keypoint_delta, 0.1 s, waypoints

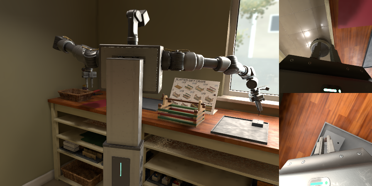R 887 395 1536, 40 91 4, 9 0 -100, 11. L -410 303 1794, 0 100 0, 83 0 55, 29. Base. Camera 515, 1 19 98, 100 -3 0

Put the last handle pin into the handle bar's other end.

R500497500502500489499499511 L500500501500500499501500499 B500500500
